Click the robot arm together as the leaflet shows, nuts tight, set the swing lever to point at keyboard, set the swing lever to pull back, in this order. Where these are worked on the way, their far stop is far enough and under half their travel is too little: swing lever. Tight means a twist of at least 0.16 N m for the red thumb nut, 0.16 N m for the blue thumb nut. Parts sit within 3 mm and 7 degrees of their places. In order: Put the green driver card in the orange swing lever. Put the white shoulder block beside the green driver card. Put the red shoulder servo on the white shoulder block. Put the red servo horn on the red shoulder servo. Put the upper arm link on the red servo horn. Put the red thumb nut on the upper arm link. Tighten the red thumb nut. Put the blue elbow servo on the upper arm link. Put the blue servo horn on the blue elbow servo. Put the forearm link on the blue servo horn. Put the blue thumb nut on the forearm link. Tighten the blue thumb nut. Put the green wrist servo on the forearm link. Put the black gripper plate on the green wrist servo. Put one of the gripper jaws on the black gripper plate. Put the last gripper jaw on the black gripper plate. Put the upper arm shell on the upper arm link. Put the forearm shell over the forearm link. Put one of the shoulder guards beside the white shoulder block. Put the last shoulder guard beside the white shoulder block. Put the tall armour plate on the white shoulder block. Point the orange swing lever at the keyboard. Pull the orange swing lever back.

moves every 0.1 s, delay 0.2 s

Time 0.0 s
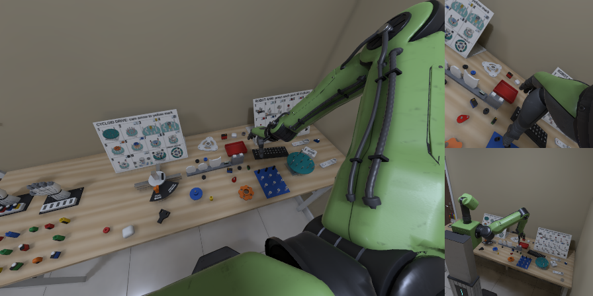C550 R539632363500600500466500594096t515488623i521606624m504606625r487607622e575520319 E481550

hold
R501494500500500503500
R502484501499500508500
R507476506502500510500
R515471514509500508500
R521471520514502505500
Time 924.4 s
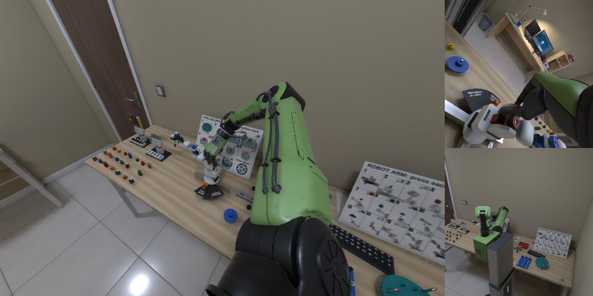C538 R486623381467593513447493415000t515539624i517555625m506546562r490543556e540538346 E445538

hold
hold
hold
hold
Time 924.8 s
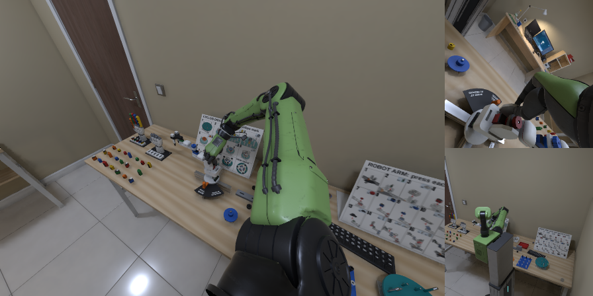C538 R486623381467593513447493415000t515539624i517555625m506546562r490543556e540538346 E445538

hold
R500504500e500505500
R500510500e500510500
R499512500e500512500
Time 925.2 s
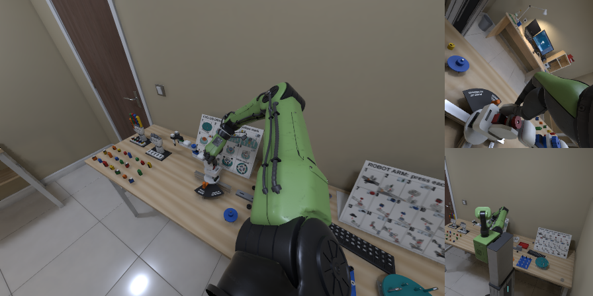C538 R486623381467593513447493415000t515539624i517555625m506546562r490543556e540539346 E445538

R499508500
hold
hold
hold
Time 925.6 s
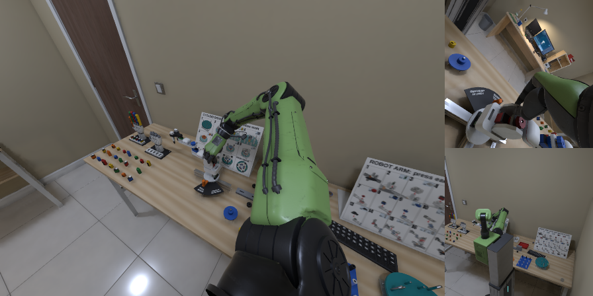C538 R485622382467593514447493415000t515539624i516555625m506546562r490543556e540538347 E445538

R500504500
R500502500
R500499500e501497500
R500497500e501495500
hold
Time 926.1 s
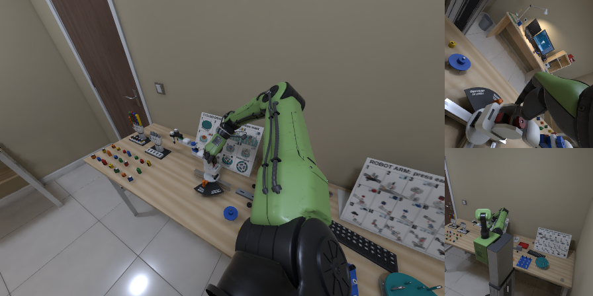C538 R486622381467593513447493415000t515539624i516555625m506546562r490543556e540538347 E445538

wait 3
R499498500
hold
R500498500
hold
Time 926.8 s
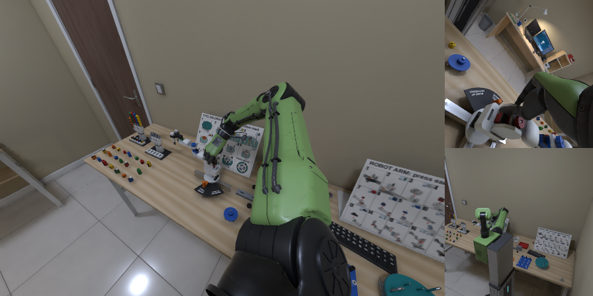C538 R486623381467593513447493415000t515539624i517555625m506546562r490543556e540538346 E445538

hold
Rt501506498i501494498
Rt500499500i500499500
Rt500498500i500501500
Rt500497500i500502500
Rt500497500i500504500
Rt500496500i499505499m500500502r500499502
Ri499504500m500497504r500499505
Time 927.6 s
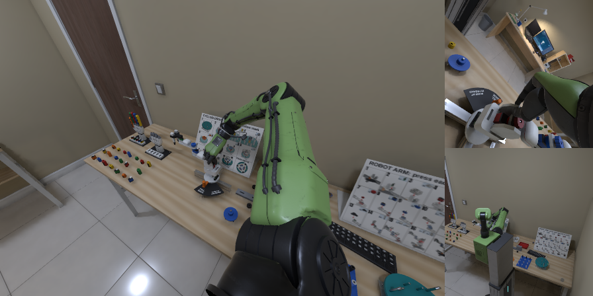C538 R486623381467593513447493415001t515535624i517558626m506545562r490543556e540538346 E445538

Rt500498500m500498508r500499505
Rm500499504r500499506
Rt500499500m500500503r500499505
R499494500499500499500m500500502r500499504
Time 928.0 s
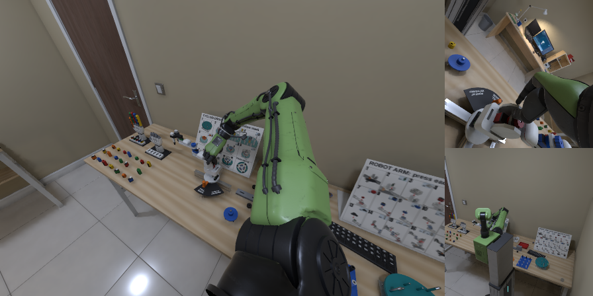C538 R486623381467593513447493415005t515533624i516562626m507543569r490541562e540538346 E445538

R499484500496499497500
R498471501494499495500m500500502
R496458501492498495500m500500502
R494449500492498496500m500500502
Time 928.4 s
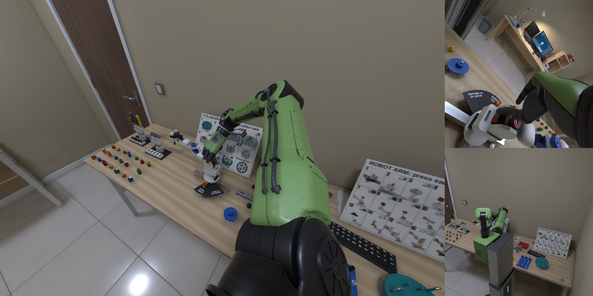C538 R485617381470595508448491415006t515532624i516562626m507543571r490540566e538536346 E445538

R493447498493499497500m500500502
R494445497495499497500
R496446495496499498500m500501501
R498445494496499498500
